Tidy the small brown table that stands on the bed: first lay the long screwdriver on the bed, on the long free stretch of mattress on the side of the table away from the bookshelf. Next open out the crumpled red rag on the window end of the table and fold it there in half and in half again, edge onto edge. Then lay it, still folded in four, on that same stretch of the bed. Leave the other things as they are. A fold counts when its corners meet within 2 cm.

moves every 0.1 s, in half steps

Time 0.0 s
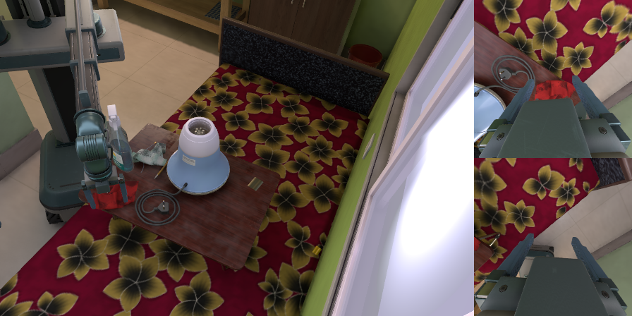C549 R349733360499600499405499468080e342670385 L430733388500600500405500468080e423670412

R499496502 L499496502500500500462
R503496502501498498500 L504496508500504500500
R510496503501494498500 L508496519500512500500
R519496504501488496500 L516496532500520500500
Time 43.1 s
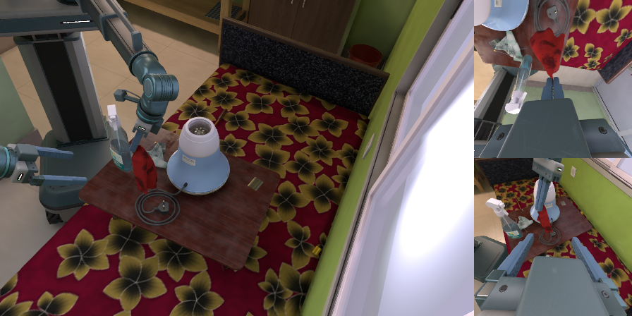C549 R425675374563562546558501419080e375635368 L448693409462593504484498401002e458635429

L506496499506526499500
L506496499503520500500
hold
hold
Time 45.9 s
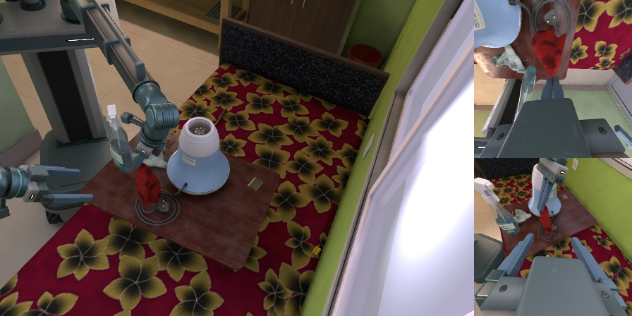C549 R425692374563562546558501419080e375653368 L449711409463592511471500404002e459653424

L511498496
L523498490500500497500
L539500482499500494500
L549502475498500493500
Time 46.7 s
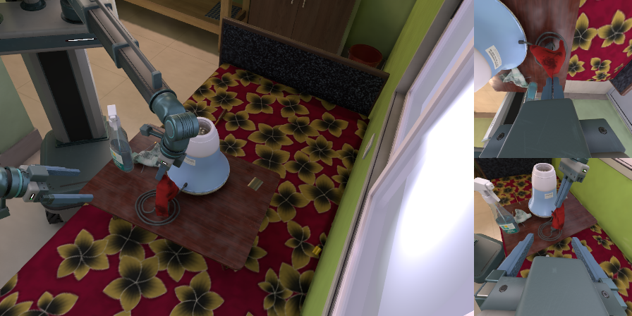C549 R425692374563562546558501419080e375653368 L467713399471595509472500404002e471653416

L555500474498500493500
L552500474498500493500
L541500479498500493500
L531498486
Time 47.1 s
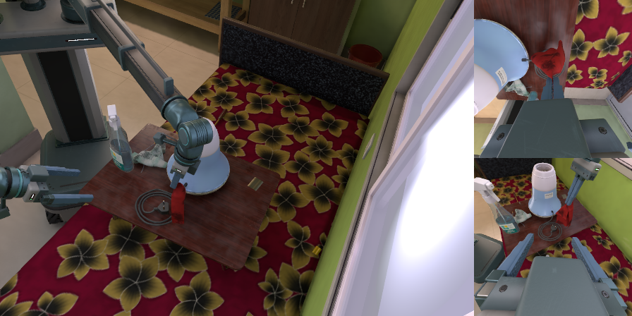C549 R425692374563562546558501419080e375653368 L478714394475597507472500404002e479653411

L515496494500500497500
hold
hold
hold
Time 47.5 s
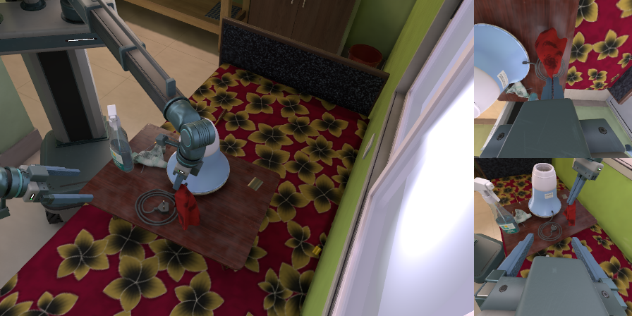C549 R425692374563562546558501419080e375653368 L479714393476597507472500404002e480653410

hold
hold
hold
hold
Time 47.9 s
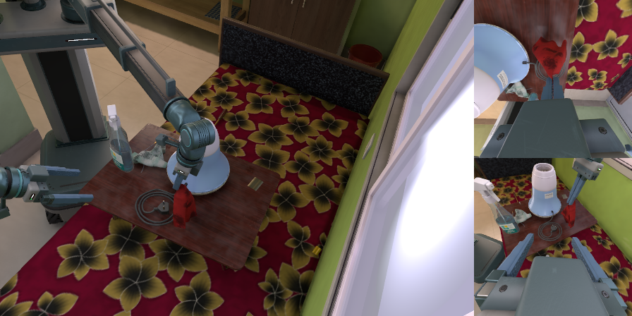C549 R425692374563562546558501419080e375653368 L479714393476597507472500404002e480653410

L495496496497494500500
L493496490496486499500
L490496483494478501500
L487494478493472502500
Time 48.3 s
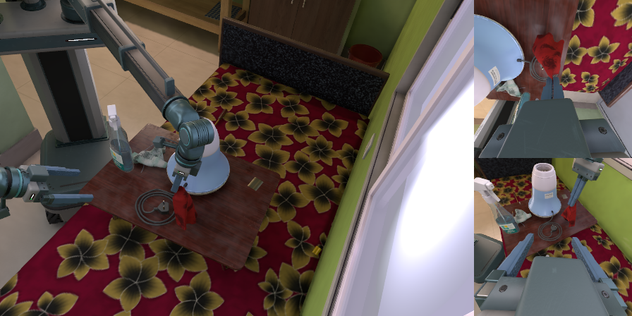C549 R425692374563562546558501419080e375653368 L478714390475597501484497401002e480653411

L485494476493468502500
L485494476493468502500
L487492475492468504500
L488492476492468504500
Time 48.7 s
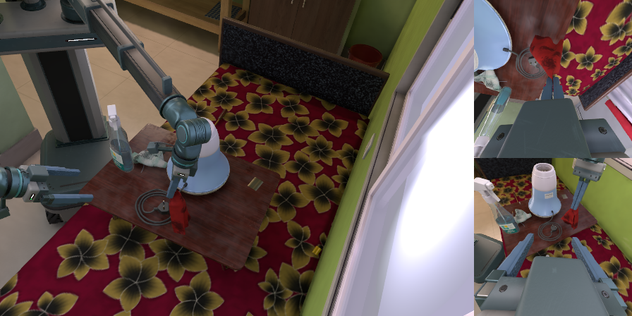C549 R425692374563562546558501419080e375653368 L475713385474596490509492401002e478653412

L487490478494468505500
L485490476492470507500
L487488475492470507500
L487488478493470510500
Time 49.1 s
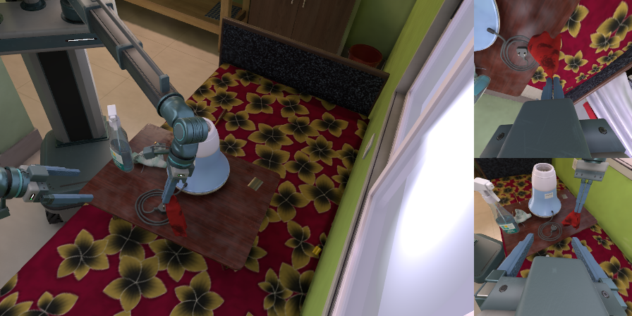C549 R425692374563562546558501419080e375653368 L473712379473594479532489406002e476653413

L487486478493468510500
L487486478493468510500
L485484476493470512500
L487484475493472512500
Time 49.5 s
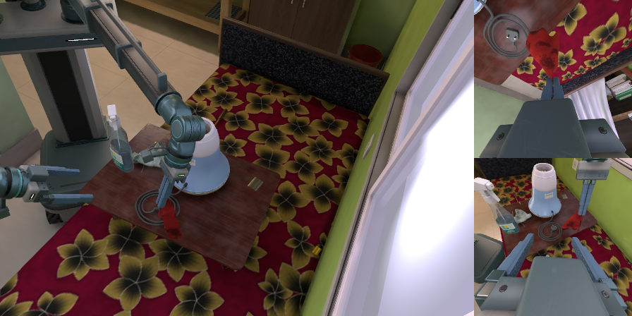C549 R425692374563562546558501419080e375653368 L470710374471590469554488416002e475653415

L488482476493472512500
L487480478492470514500
L487480478492470514500
L487478478492472514500
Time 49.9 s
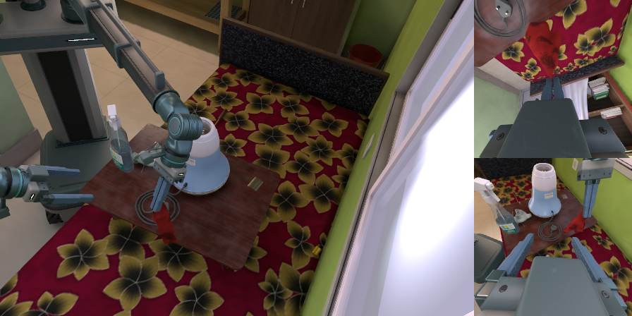C549 R425692374563562546558501419080e375653368 L468707368471586458572490431002e473653416

L488478476492474517500
L488476476492474517500
L485474476491474518500
L486474479491474518500
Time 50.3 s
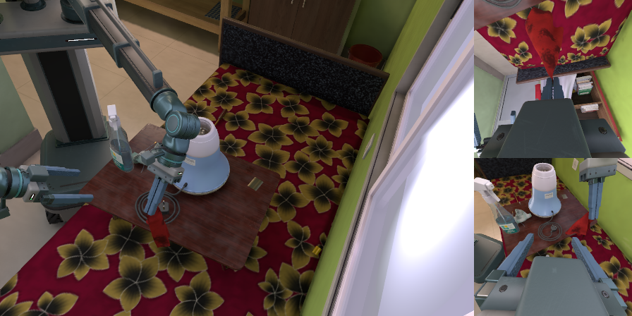C549 R425692374563562546558501419080e375653368 L465703363469579447584497447002e471653417

L490478483494480515500
L492482487496486512500
L495488494497492508500
hold
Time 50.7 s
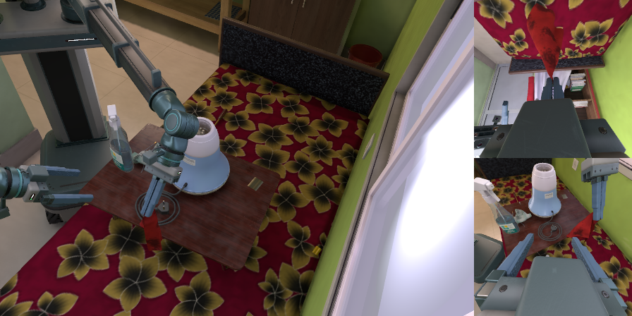C549 R425692374563562546558501419080e375653368 L464700360468575442589502455002e470653418

hold
hold
R499496502
R499504502e498510499 L499504502e501510498
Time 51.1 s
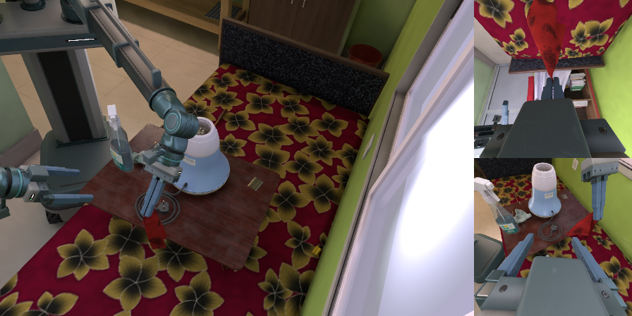C549 R425693374563562546558501419080e375653368 L464701360468575442589502455002e470653418

R499518502e498524499 L499518502e501524498
R497532500e500536500 L499534502e501536496
R497544500e502542501 L499546502e499542494
R499554502e505544504 L499554502e497544490
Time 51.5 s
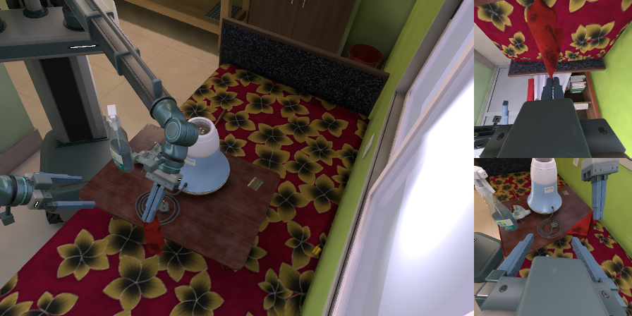C549 R425701373563563546558501419080e375660368 L464709360469576443589502455002e470660418

R499550502e505544504 L497552500e497544490
R499546502e502544501 L499548502e499544494
R499544502e500544500 L499546502e500544497
R499546502e500544500 L499546502496500502500e500544497
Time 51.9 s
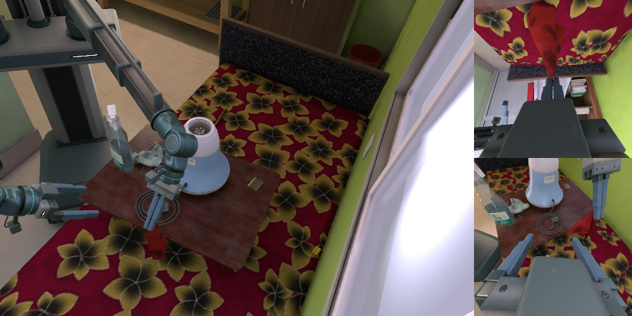C549 R425712374562564545558501419080e375670368 L464720360469576443589502455002e470670417

R499544502e500544500 L499546502e500544497
R499542502e498544499 L499544502e500544497
R499536502e497544498 L499536502e502544501
R497522500e495534496 L499524502e503534502
